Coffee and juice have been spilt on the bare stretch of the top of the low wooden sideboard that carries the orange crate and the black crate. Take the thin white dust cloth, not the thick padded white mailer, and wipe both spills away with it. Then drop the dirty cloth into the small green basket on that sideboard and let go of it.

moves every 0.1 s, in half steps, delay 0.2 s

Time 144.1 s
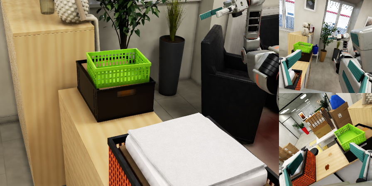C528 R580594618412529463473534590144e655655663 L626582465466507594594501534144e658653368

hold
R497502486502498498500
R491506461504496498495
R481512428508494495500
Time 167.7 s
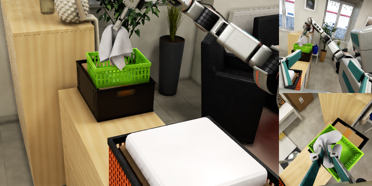C528 R479608617453587512525500597013e579598619 L626582465466507594594501534144e658653368

R496504526
hold
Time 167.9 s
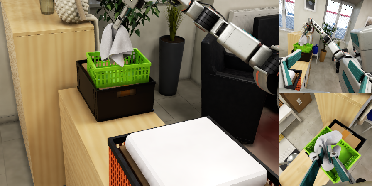C528 R478608621453587513526500596013e579598620 L626582465466507594594501534144e658653368

hold
hold
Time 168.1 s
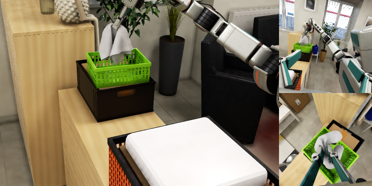C528 R478608623453587514527500596013e579598620 L626582465466507594594501534144e658653368

hold
hold
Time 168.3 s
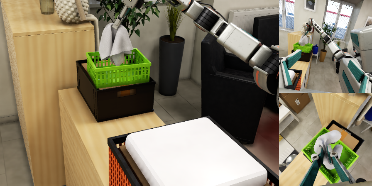C528 R478608623453587514528499596013e579598620 L626582465466507594594501534144e658653368

R500500500500504500500
hold
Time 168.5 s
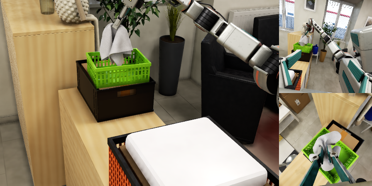C528 R478608623453587514528499596013e579598620 L626582465466507594594501534144e658653368

hold
hold
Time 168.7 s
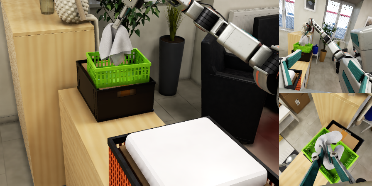C528 R478608623453587514528500596013e579598620 L626582465466507594594501534144e658653368

hold
hold
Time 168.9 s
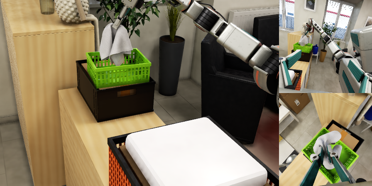C528 R478609623453587514528500596013e579598620 L626582465466507594594501534144e658653368

hold
hold
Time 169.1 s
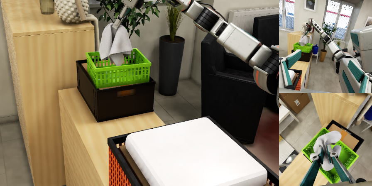C528 R478609623453587514528500596013e579598620 L626582465466507594594501534144e658653368

hold
hold
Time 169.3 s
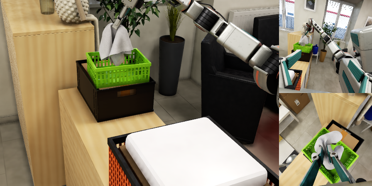C528 R478609623453587514528500596013e579598620 L626582465466507594594501534144e658653368

hold
R500498500
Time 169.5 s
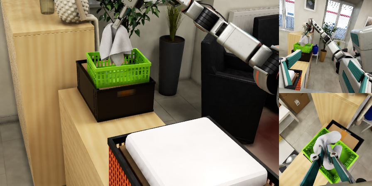C528 R478609623453587514528500596013e579598620 L626582465466507594594501534144e658653368

hold
hold
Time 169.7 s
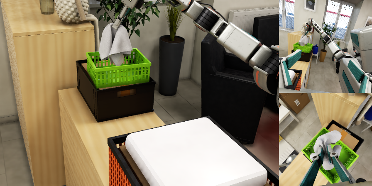C528 R478609623453587514528500596013e579598619 L626582465466507594594501534144e658653368

hold
hold
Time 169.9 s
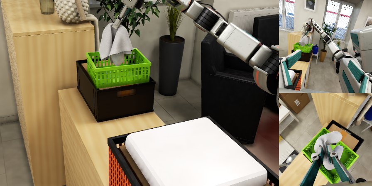C528 R478608623453587514528500596013e579598619 L626582465466507594594501534144e658653368

hold
hold
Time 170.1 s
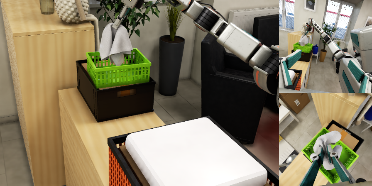C528 R478608623453587514528500596013e579598619 L626582465466507594594501534144e658653368

hold
hold
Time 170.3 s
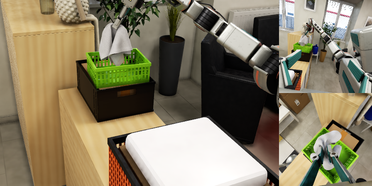C528 R478608623453587514528500596013e579598619 L626582465466507594594501534144e658653368

hold
hold
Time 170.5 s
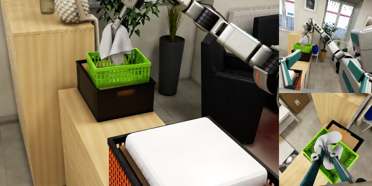C528 R478608623453587514528500596013e579598619 L626582465466507594594501534144e658653368

hold
hold
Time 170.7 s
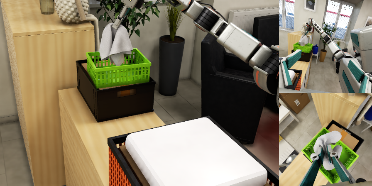C528 R478608623453587514528500596013e579598619 L626582465466507594594501534144e658653368

hold
hold
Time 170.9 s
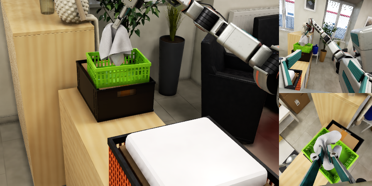C528 R478608623453587514528500596013e579598619 L626582465466507594594501534144e658653368

hold
hold
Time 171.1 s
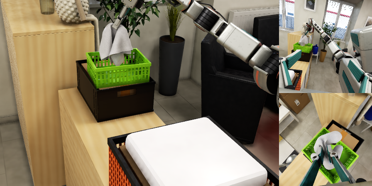C528 R478608623453587514528500596013e579598619 L626582465466507594594501534144e658653368

hold
hold
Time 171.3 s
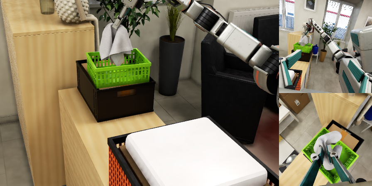C528 R478608623453587514528500596013e579598619 L626582465466507594594501534144e658653368

hold
hold
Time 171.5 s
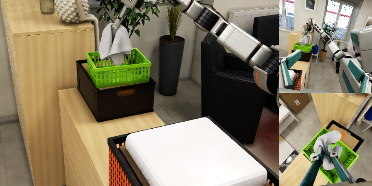C528 R478608623453587514528500596013e579598619 L626582465466507594594501534144e658653368

hold
hold
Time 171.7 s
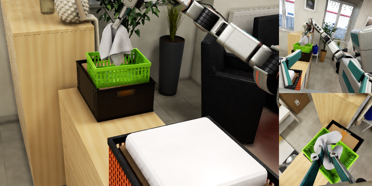C528 R478608623453587514528500596013e579598619 L626582465466507594594501534144e658653368

hold
hold
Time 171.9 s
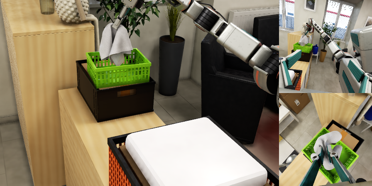C528 R478608623453587514528500596013e579598619 L626582465466507594594501534144e658653368

hold
hold
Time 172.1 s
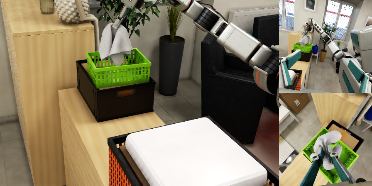C528 R478608623453587514528500596013e579598619 L626582465466507594594501534144e658653368

hold
hold
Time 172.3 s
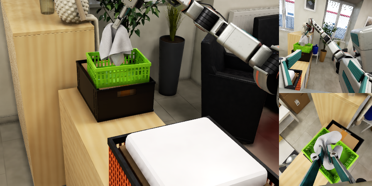C528 R478608623453587514528500596013e579598619 L626582465466507594594501534144e658653368

hold
hold
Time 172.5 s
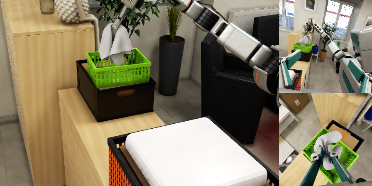C528 R478608623453587514528500596013e579598619 L626582465466507594594501534144e658653368

hold
hold
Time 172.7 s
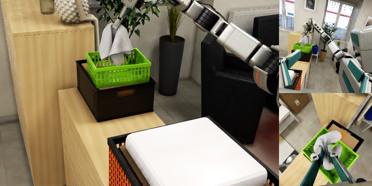C528 R478608623453587514528500596013e579598619 L626582465466507594594501534144e658653368

hold
hold
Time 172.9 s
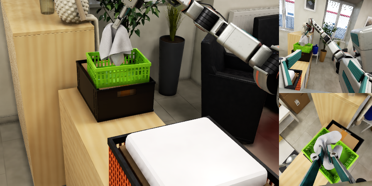C528 R478608623453587514528500596013e579598619 L626582465466507594594501534144e658653368

hold
hold
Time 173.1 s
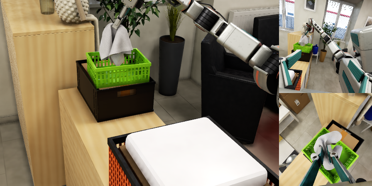C528 R478608623453587514528500596013e579598619 L626582465466507594594501534144e658653368

R500514498
R502532498
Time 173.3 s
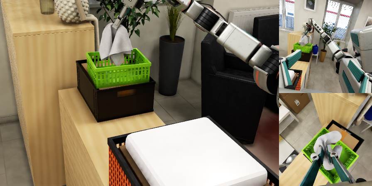C528 R478608623453587514528500596013e579598619 L626582465466507594594501534144e658653368

R502556500498502498500
R502572500496502496500
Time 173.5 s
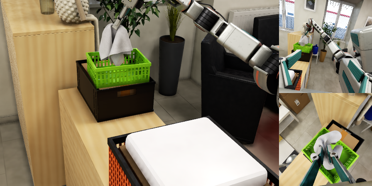C528 R478611622453587515529499596013e579599621 L626582465466507594594501534144e658653368

R504580500
R504582498496502496500
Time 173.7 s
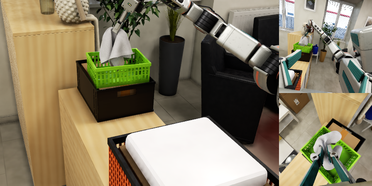C528 R478617622454588514529500596013e580603624 L626582465466507594594501534144e658653368

R504582500
R504582502496500496500
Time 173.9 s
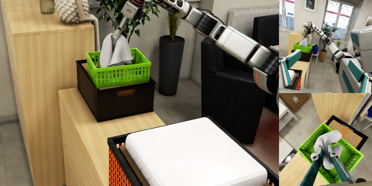C528 R479624622455588514529500596013e581607628 L626582465466507594594501534144e658653368

R502574502498500496500
R502560502498502496500
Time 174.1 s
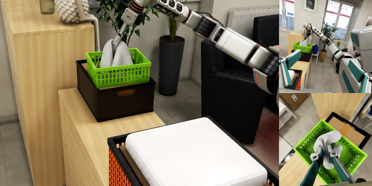C528 R479631622456589513529500596013e581611631 L626582465466507594594501534144e658653368

R502542500498502498500
R502528500
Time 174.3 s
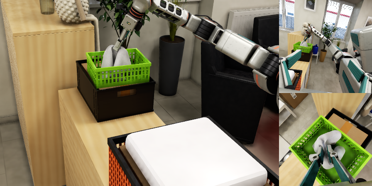C528 R479637623457589512528500596013e582614632 L626582465466507594594501534144e658653368

R502516500
hold
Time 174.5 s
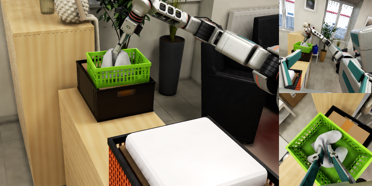C528 R479640623457590512528501596013e582616633 L626582465466507594594501534144e658653368

hold
hold
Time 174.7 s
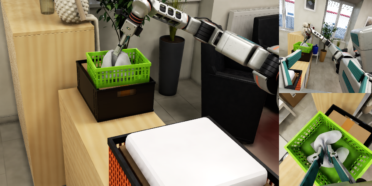C528 R479641623457590512528501596013e582616634 L626582465466507594594501534144e658653368

hold
R500498500500502500540
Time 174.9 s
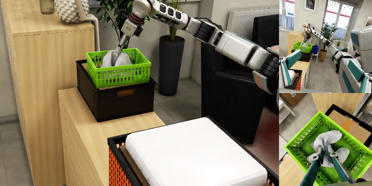C528 R479641623457590512528501596013e582616634 L626582465466507594594501534144e658653368

R500500500500500500540
R500500500500500500540
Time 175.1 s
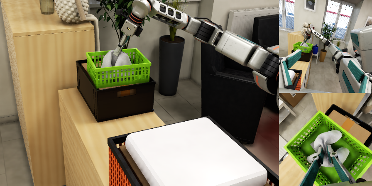C528 R479641623457590512528501596013e582616634 L626582465466507594594501534144e658653368

R500500500500500500540
R500500500500500500540
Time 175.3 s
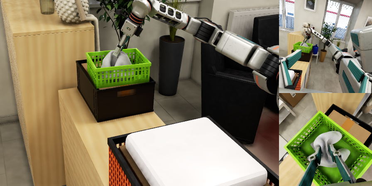C528 R479641623457590512528501596051e582616634 L626582465466507594594501534144e658653368

R500500500500500500540
hold
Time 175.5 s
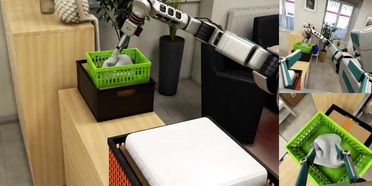C528 R479641623457590512528501596081e582616634 L626582465466507594594501534144e658653368

hold
R500500500500500500507
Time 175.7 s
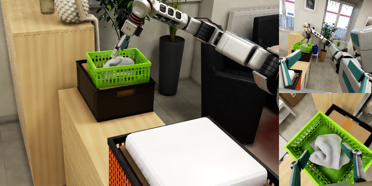C528 R479641623457590512528501596108e582616634 L626582465466507594594501534144e658653368

R502494500
R506484498500500500513
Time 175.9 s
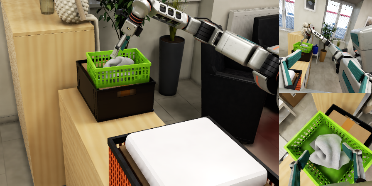C528 R479641623457590512528501596115e582616634 L626582465466507594594501534144e658653368

R514466495
R523450494500500500517
